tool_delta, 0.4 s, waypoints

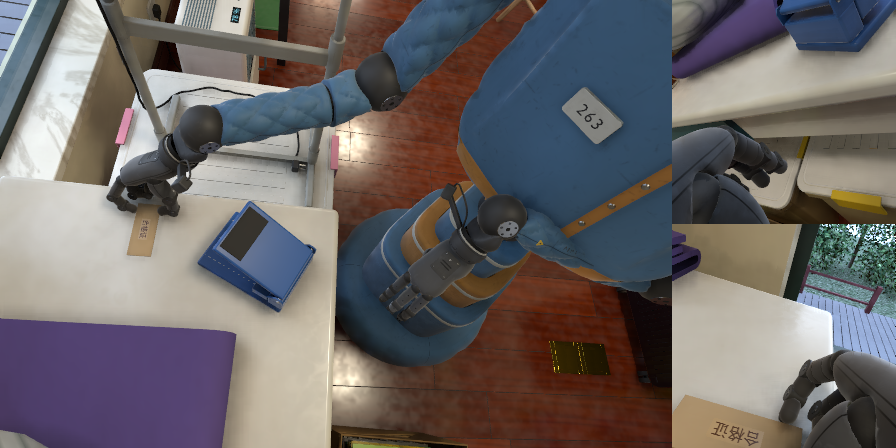R -227 710 305, -3 93 -35, -99 3 17, 20, tips 18 21 108, 26 70 109, 6 45 67, -13 42 59. L 266 712 194, 0 100 0, 73 0 68, 96, tips 17 13 122, 29 -106 123, 6 -107 125, -18 -107 121. Camera 710, 16 91 39, 99 -17 0

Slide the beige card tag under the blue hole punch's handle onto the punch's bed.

R501493501511500470485t501503499i500495499m500500499r500500499 L500500500500500500500
